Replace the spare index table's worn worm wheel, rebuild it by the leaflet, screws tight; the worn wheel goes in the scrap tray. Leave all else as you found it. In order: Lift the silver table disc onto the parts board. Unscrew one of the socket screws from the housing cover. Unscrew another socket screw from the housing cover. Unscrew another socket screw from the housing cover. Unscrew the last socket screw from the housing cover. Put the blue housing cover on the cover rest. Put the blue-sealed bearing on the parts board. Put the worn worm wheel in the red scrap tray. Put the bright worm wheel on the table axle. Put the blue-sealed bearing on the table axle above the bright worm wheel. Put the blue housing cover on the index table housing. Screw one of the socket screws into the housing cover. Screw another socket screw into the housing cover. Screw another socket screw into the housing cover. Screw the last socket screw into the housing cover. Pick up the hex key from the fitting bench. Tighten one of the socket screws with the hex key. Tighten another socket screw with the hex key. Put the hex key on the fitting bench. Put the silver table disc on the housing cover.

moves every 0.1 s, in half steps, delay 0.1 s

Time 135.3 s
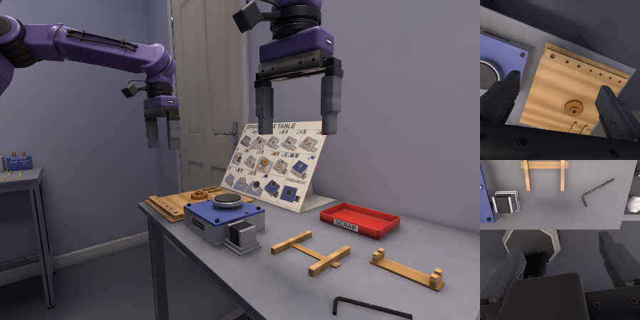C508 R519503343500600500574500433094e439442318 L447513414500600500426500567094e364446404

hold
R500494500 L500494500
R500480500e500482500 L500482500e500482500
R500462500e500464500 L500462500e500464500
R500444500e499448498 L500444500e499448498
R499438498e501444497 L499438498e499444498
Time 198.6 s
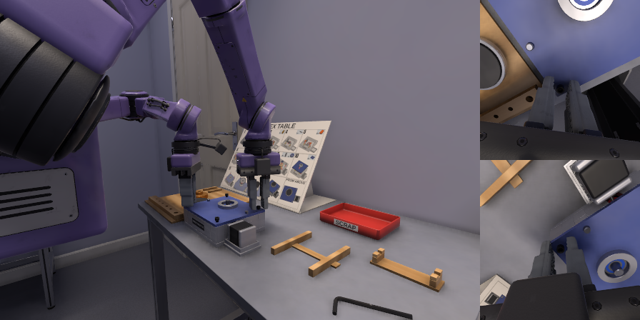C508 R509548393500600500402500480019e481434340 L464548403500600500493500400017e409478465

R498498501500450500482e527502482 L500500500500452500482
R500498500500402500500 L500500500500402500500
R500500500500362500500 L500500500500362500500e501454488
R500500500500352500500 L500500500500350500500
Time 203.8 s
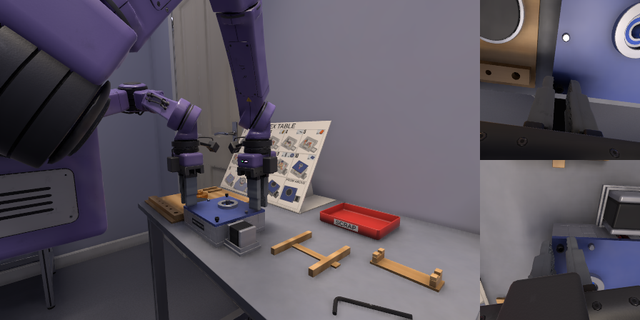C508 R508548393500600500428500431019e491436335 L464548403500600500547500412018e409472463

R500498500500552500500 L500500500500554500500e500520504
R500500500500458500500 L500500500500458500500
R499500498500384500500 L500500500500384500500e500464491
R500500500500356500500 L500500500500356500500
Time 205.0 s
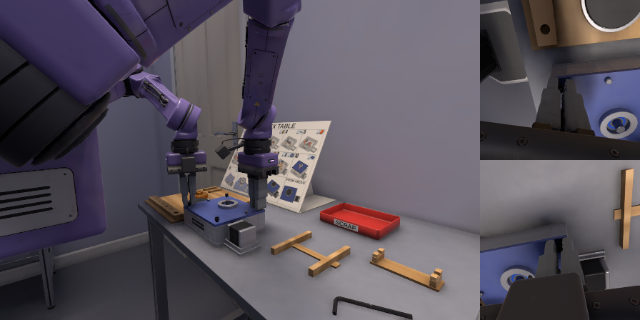C508 R508548393501600500567499426009e508444325 L464548403500600500590500544008e409458457

R501500502500350500500e550556470 L500502500500350500500e505444457
R501500502500350500500 L500502500500348500500
R501500502500350500500e541556474 L500502500498348501500e505442445
R499500503501350502500 L500502500500348500500e506442438
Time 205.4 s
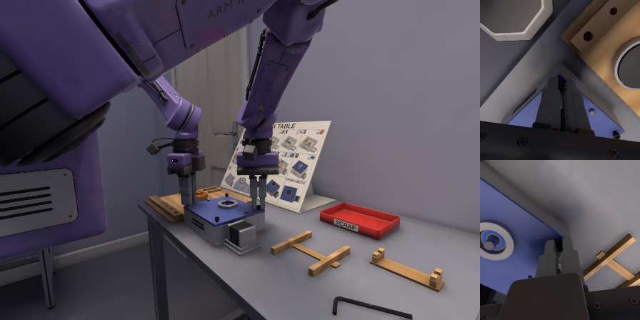C508 R508548393500600499600500505009e516453320 L464548403500600500523500597007e410448450

R499500503501350502500 L500502500500350500500
R499500503501350502500e528552481 L500502500500350500500
R498500501500350500500 L500502500500350500500
R498500501500350500500e522552486 L500502500500350500500e507452418
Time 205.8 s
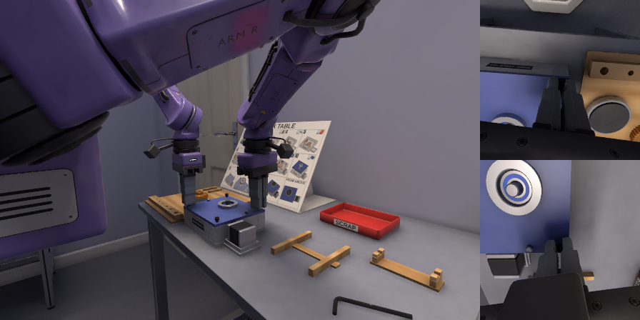C508 R509548393500600500560500580009e522462317 L464548403500600500439500579007e411438439

R498500501500348500500 L500502500500350500500
R498500501501348502500e518552486 L500502500500350500500e506464416
R498500501501348502500 L500502500500348500500
R500500500500350500500e513548491 L500502500500348500500e508476415
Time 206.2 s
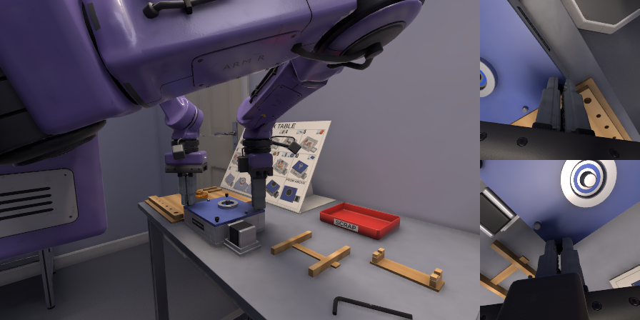C508 R508548393500600500475500597009e525471314 L464548403500600500400500503007e412430424

R500500500500350500500 L500502500500350500500
R500500500500358500500e510544493 L500502500500358500500
R500498500500398500500 L500500500500400500500
R500498500500446500500 L500498500500446500500
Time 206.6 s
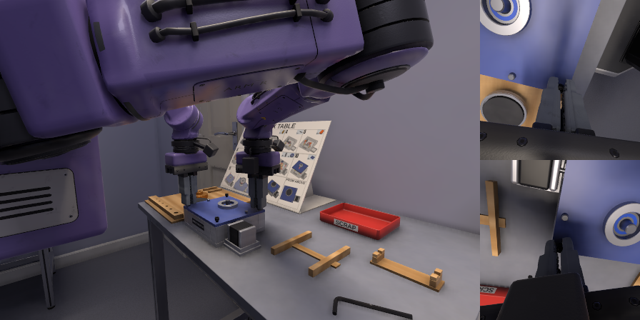C508 R508548393500600500410500545009e527478313 L464548403500600500433500426007e413426410

hold
hold
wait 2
L499502498
R500502500500500500510 L500502500500500500510
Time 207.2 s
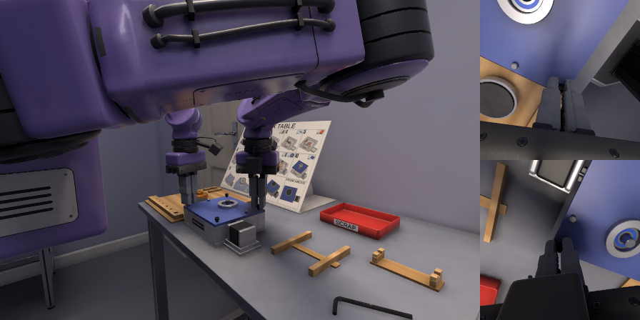C508 R508548393500600500405500531009e528480313 L464547403500600500444500417007e413426406

hold
L500502500
hold
hold
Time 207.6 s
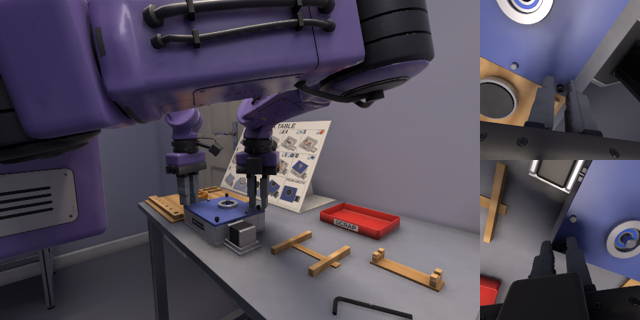C508 R509548394500600500405500531019e528480313 L464548403500600500444500417017e413426406

hold
R492478502500518500503 L497472504
R487460505500540500513 L495448512
R476456510500576500500e489454513 L485444541e444480527
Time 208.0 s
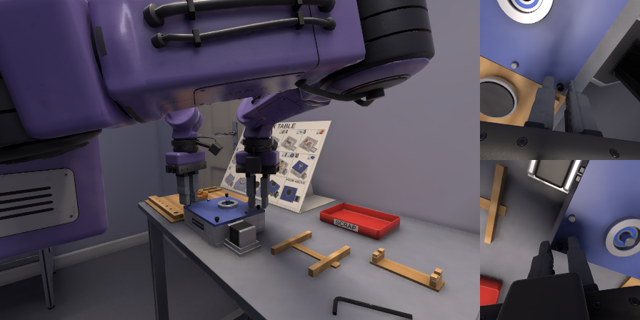C508 R508546394500600500407500536032e528480313 L464546404500600500444500417017e413426406

R466470513500606500510e486450521 L473460573e448486543
R461486516500626500500e481450528 L466482599e454494555
R460496519500634500509e477446530 L463494612e459498555
R459498517500638500500e474444532 L461498615e462504553
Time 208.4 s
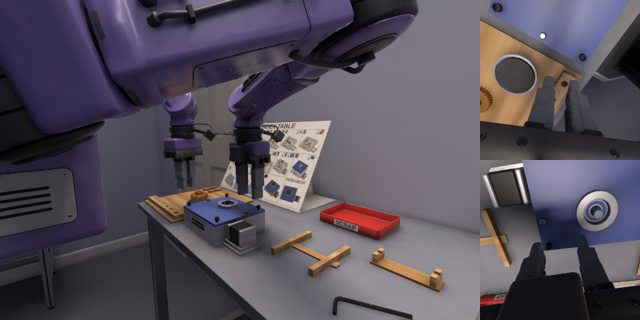C508 R503541396500600500444500583051e525471316 L460539416501600500444500417017e403423412

R458498515500638500510e470444534 L458498614e464504552
R458498515500638500500e466442534 L458498614e463508551
R458500515500638500510e460442536 L460500613e465510550
R459502517501638502500e456442536 L461500615e465514550
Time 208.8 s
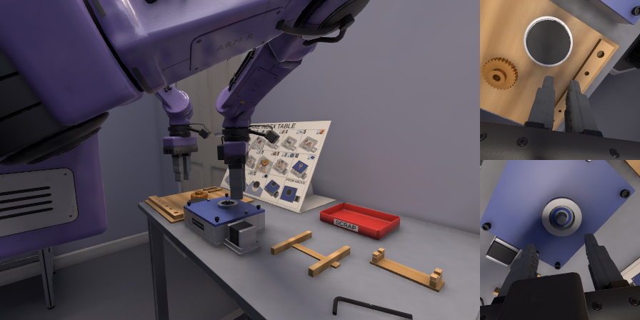C508 R495541398501600500521500598071e520462321 L453539435501600499444500417017e397423421

R461500516501630502500e453444536 L462500610e468514546
R472500510500592500500e466462525 L473500577
R485500506500548500500e482480514 L485500541
R496500500500516500500
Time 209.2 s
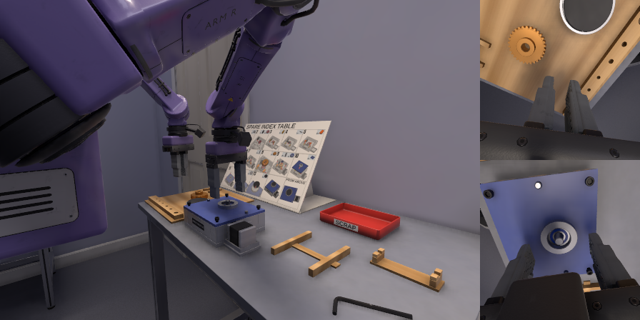C508 R489541401501600500578500563071e513453327 L447539451501600499444499417017e391426430

hold
hold
R500500500
R500510500500500500496
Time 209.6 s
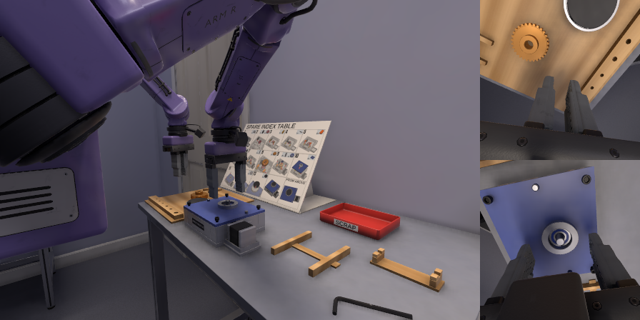C508 R489542401500600500580500560071e512452328 L447539452500600500444500417017e391426430

R501532497
R501546497500500500492
R501544497
R500530500
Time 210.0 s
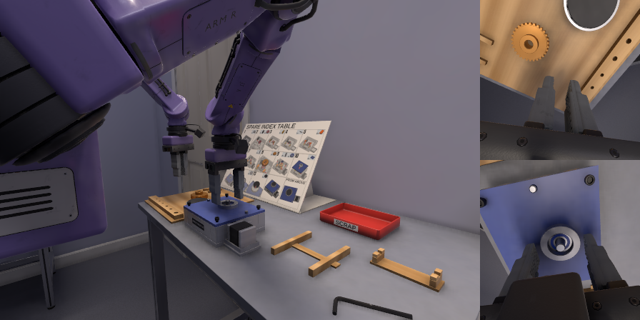C508 R489547401500600500580500560058e513453329 L447539452500600500444500417017e391426430

R500516500500500500500
hold
hold
R500502500500500500493
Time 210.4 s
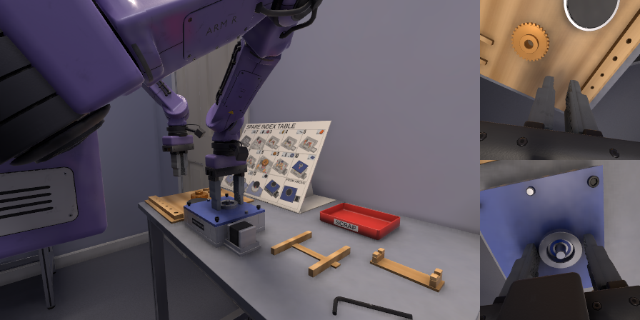C508 R489549401500600500580500560058e513455330 L447539452500600500444500417017e391426430

hold
hold
hold
R499502498500500500490
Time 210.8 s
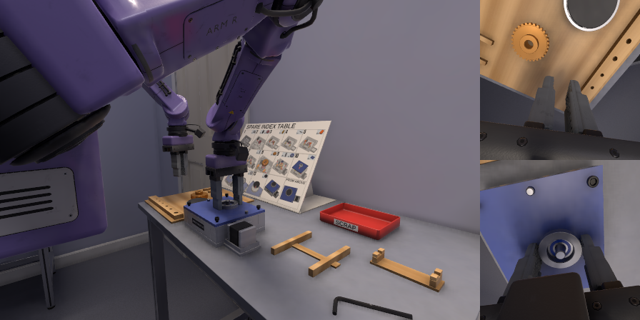C508 R490549401500600500580500560052e513455330 L447539452500600500444500417017e391426430

R500502500500500500490
R500502500500500500490
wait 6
R500470500
R503442496500504500500e496478475 L504500495500502500505
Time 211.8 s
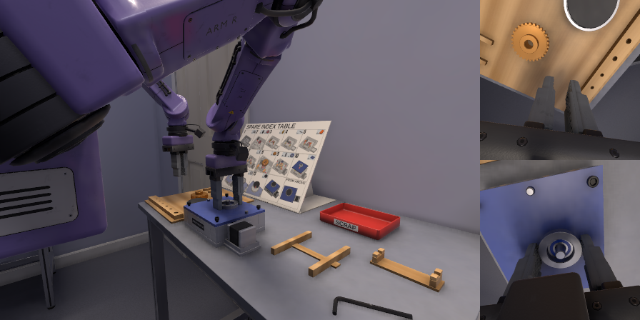C508 R490549401500600500580500560052e513455330 L447539452500600500444500417017e391426430

R519426481500520500500 L528500467500510500500
R542434460500540500500 L553502432500520500505
R569460437500564500500 L574502408500526500500e556502478
R589482420500582500500 L582504397500530500505e562506477
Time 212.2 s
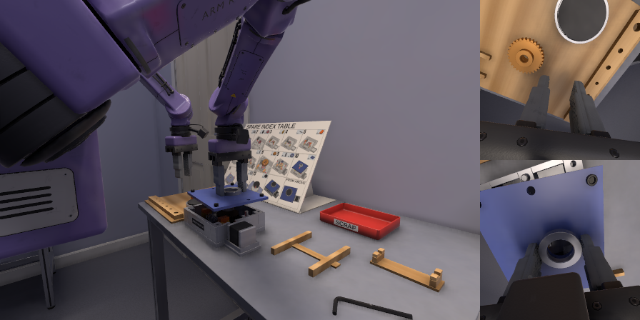C508 R493539397500600500588500548052e512450324 L452539446500600500439500421028e393426429

R598500411500592500500 L583504396500530500500e564508476
R601506409500594500500 L582506398500530500505e568512474
R600508410500596500500 L582506397500530500500e568516471
R601510409498596501500 L583506396499530498505
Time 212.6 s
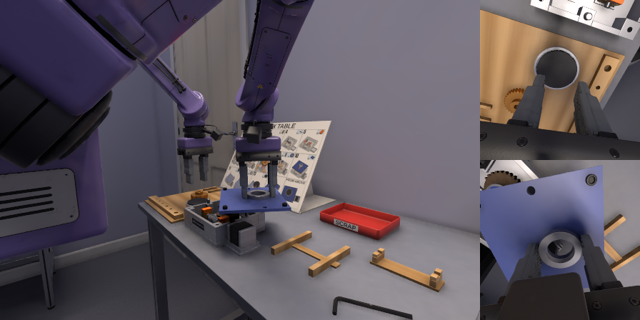C508 R510539383500600501600500498052e513446309 L467540429499600501426500433038e405427424

R601514409498596501500e498498431 L583504396499530498500
R600520410500596500500e497500438 L584506398499530498505
R592536416500594500500e501506454 L582510398499530498500
R581552426500588500500e505508475 L576514404497528499500
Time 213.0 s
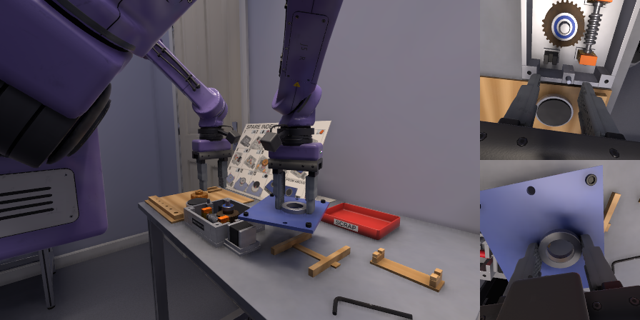C508 R527542368500600500583500445052e513445297 L481541411499600501415500447048e416430418

R555566449498562501500e512518498 L554512431497520499500
R529572474e519522515
R507560492e517522520 L508502489
R499540498e513516516
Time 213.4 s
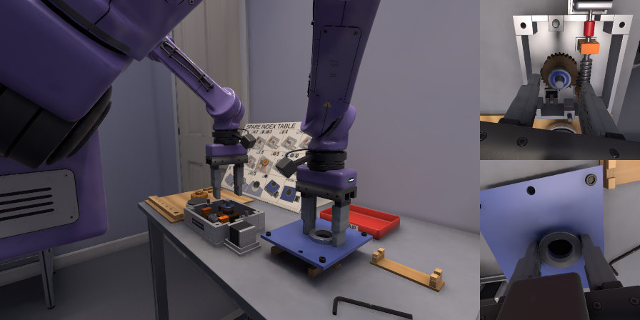C508 R536554359499600500560500420052e515448295 L490543400499600500410499456048e425435414

R498518501
R500506500502500499509
R500500500 L500500500
R500500500500500500510
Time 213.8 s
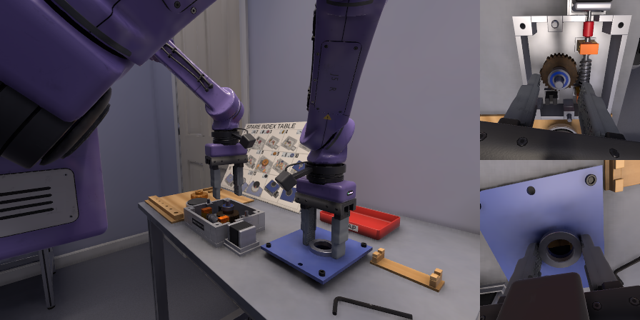C508 R536557359500600500560500420052e516450297 L489543400500600500410500456048e425435414

R498502501500500500506
hold
hold
R499500498
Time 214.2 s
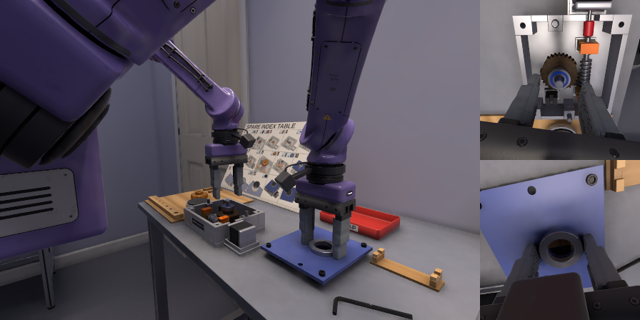C508 R536558360500600500560500420058e516450297 L489543401500600500410500456048e425435414

hold
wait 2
L501522502
L501542502
L499550503
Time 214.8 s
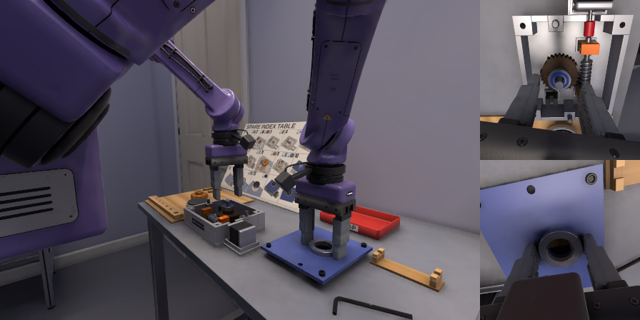C508 R536558359500600500560500420058e516450297 L490544401500600500410500456048e426435414

L498538501
L498522501
hold
hold
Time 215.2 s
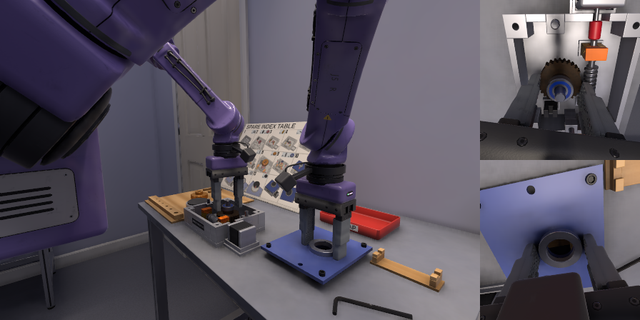C508 R536558359500600500560500420058e516450297 L489551401500600500410500456048e429438413

hold
L500500500502500499460
L500500500502500499460
L500500500500500500469
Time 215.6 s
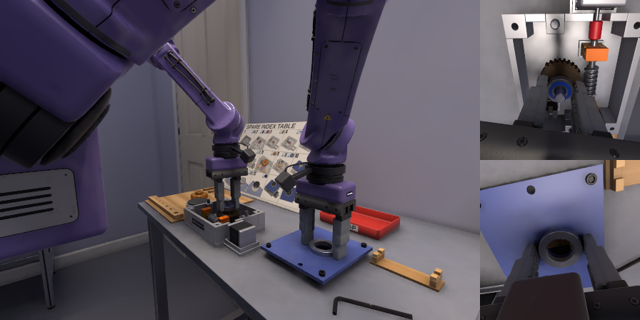C508 R536558359500600500560500420058e516450297 L489551401500600500410500456030e429438413

hold
hold
hold
R499472503 L500468500
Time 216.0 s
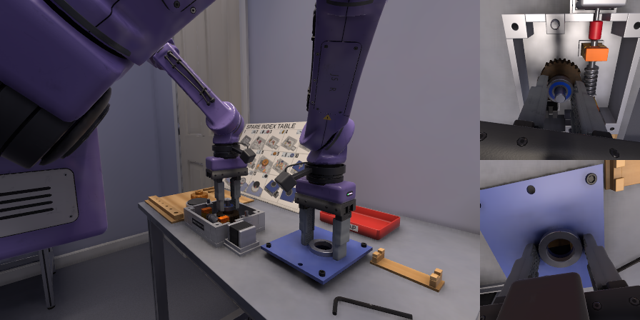C508 R536558359500600500560500420058e516450297 L489551401500600500410500456030e429438413

R494446505500500500497 L500438504e468474508
R471434526 L499426528e459472521
R444444547 L494442557e463480537
R423462569 L493474594e470496551
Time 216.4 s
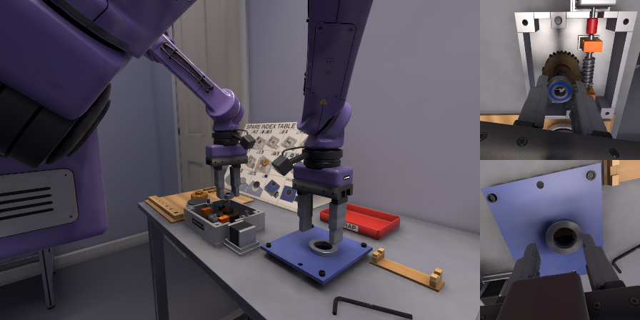C508 R533550361500600501560500420055e514446296 L489542403500600500410500456030e425435414

R415474580498500501496 L491500622e479508563
R410482583 L490518633e486518568
R407482582500500500500 L491526635e489524569
R405482581 L491544626e497534564
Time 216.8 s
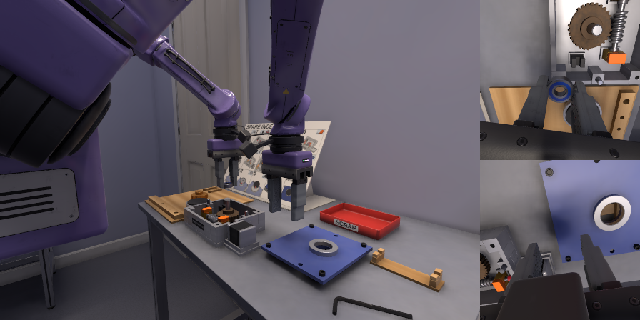C508 R519545375500600499560500420051e510441306 L488541423500600499410499456030e421436424

R406482583502500499495 L491562613e508544559
R406484583 L493580582e520548544
R408488584501500502500 L496584549e526546529
R407498582 L499568521e525536514
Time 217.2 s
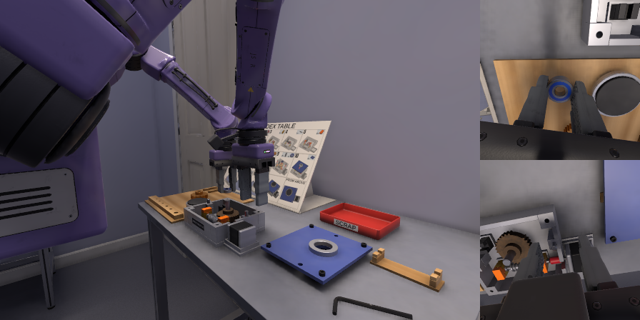C508 R503542389501600500560499420046e504438319 L487552440499600499410499456030e422443435

R414506577 L500548504e519524506
R438508555
R466504529501500502497 L500510500502500499518
R489502510501500502497
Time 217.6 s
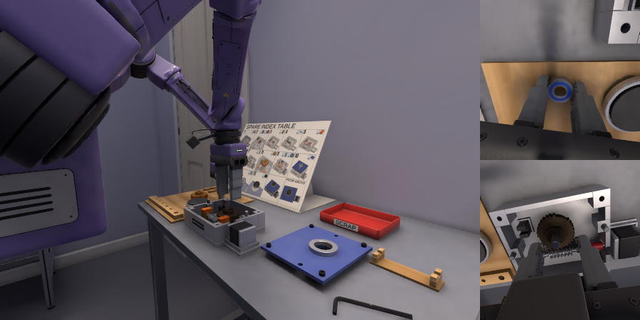C508 R490543400500600499560499420045e497439332 L486560442500600500410500456030e425448437

R500500500
hold
hold
hold
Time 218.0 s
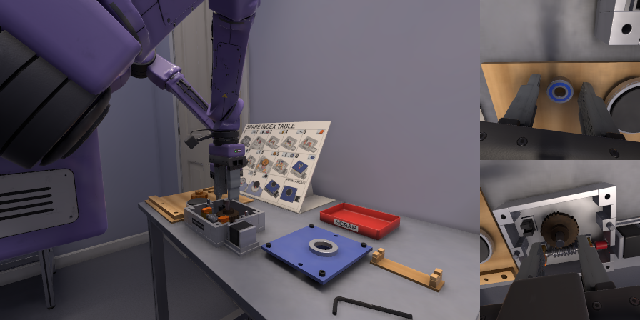C508 R489543401500600500560500420043e497439333 L487560442500600500410500456048e426448436

R500530500
R500558500
R499566498
R500550500e506520524
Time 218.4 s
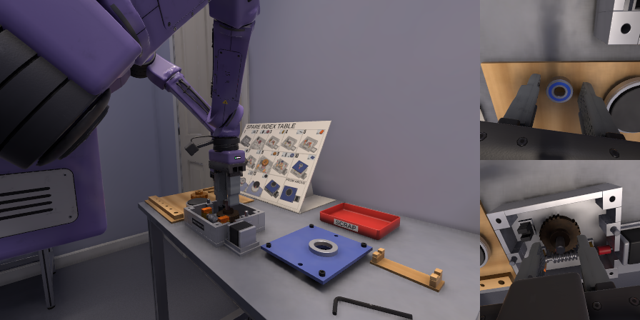C508 R489549401500600500560500420043e497441335 L487560442500600500410500456048e426448436

R500526500e506512511
R499512498502500499500e505506504
hold
hold
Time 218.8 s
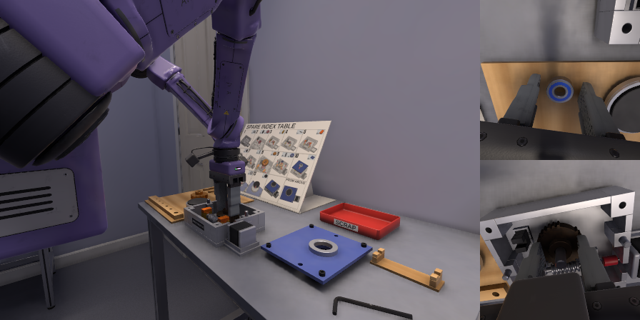C508 R489553401500600500560500420043e498443338 L487560442500600500410500456048e426448436

hold
R498500501500500500460
R498498501500500500460
R500498500500500500462
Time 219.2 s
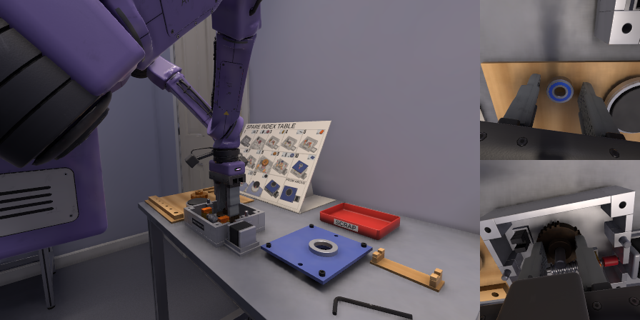C508 R489554401500600500560500420027e498443338 L487560442500600500410500456048e426448436

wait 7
R500496500
hold
hold
R498466501 L499470498
R498436501 L495446503
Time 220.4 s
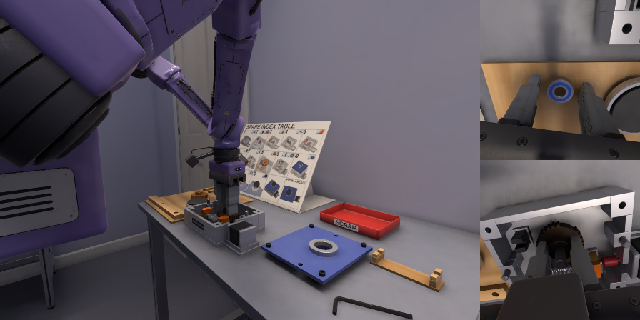C508 R489553401500600500560500420028e498443338 L487560442500600500410500456048e426448436

R500410500 L468438521
R505406497e497470454 L434452541500500500497e431462523
R538426499e512486458 L406472558e416468534
R574454500e530506466 L397484567
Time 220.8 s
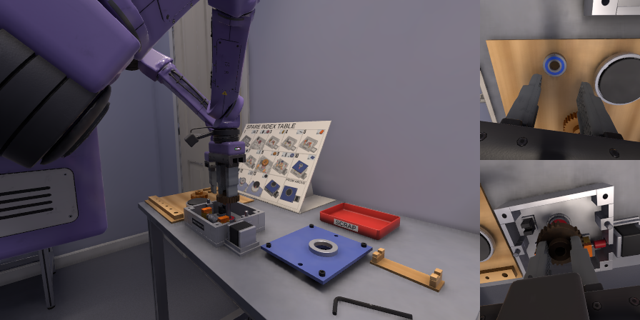C508 R490540400500600500560500420028e497438332 L480551446500600501410500456045e419442437

R608488500e543524478 L396490568
R627508497e549536486 L403492564
R634518498e549542490 L430494543
R636518497e548546493 L460498523
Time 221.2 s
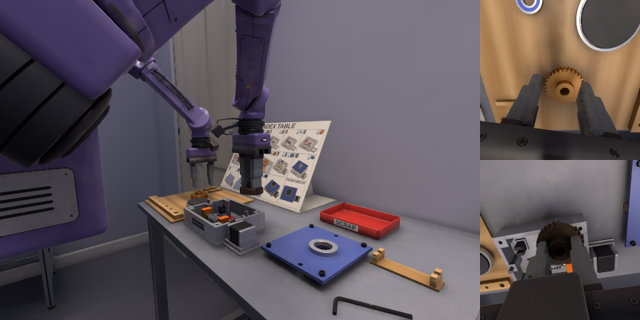C508 R508537401499600500560500420028e503441327 L463549457500600500410500456045e404438443

R636520497e544550498
R636520497e541554501
R636522497e539558505
R634520498e537560510
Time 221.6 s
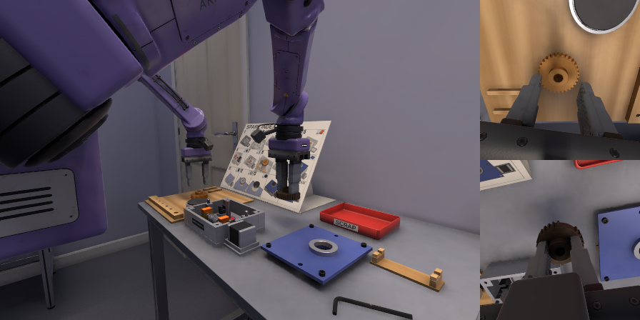C508 R531541400499600500560500420028e511449327 L460549459500600500410500456045e400437444

R634520498e533566516
R636520497
R636520497
R628518499
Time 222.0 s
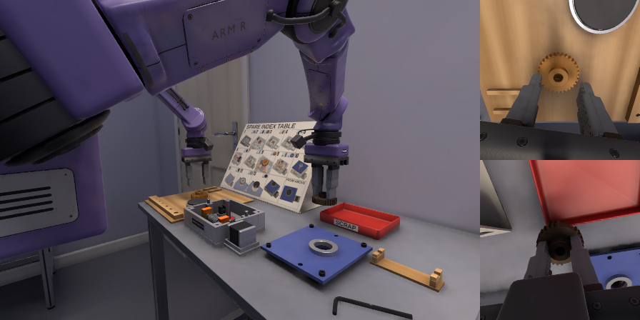C508 R553545400499600500560500420028e517461329 L460549459500600500410500456045e400437444

R590512500
hold
hold
hold
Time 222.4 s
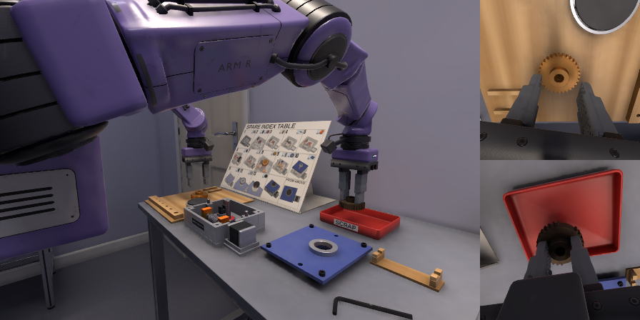C508 R568548400499600500560500420028e519472335 L460549459500600500410500456045e400437444

hold
hold
R500498500
hold
